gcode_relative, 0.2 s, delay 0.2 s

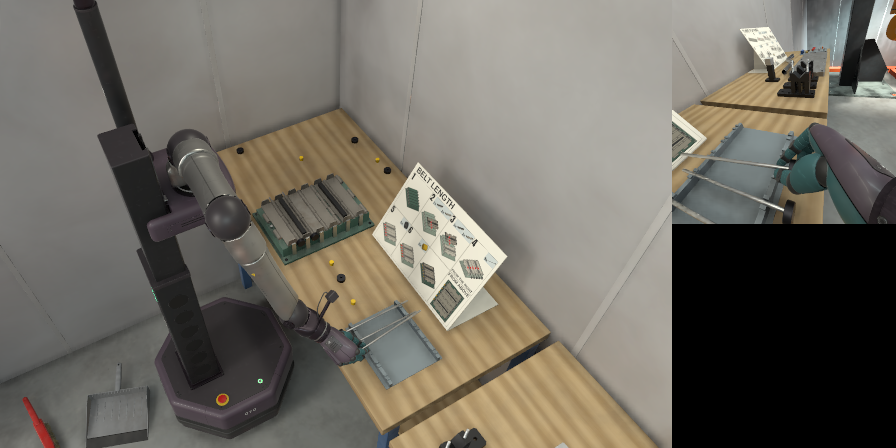R 290 -556 60, 68 2 -73, 3 -100 0, 0, tips 14 39 125, 16 55 126, 7 44 67, -10 41 59, -21 40 54. Base. Camera -173 -1208 1488, 32 57 -75, 87 -49 1

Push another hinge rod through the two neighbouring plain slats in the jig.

G91 G1 X15.9 Y25.0 Z-1.0 A0.0 B0.2 C11.8 S0.0
